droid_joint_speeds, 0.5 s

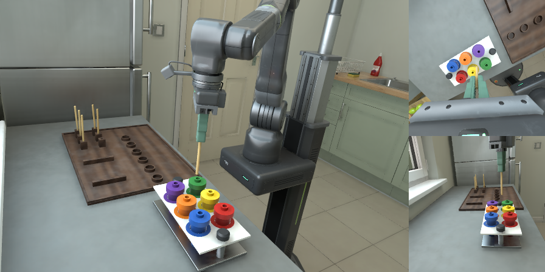R joints -36 26 77 -1 78 62, 489 233 244, 0 -1 -100, -43 -90 1, 6. Torso joints 455. Base. Camera 836 800 523, -49 -78 -39, -86 50 9

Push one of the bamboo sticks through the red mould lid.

[-0.32, 0.15, -0.17, 0.01, 0.01, 0.20, 1.00, 0.000, 0.000, 0.000, 0.000]
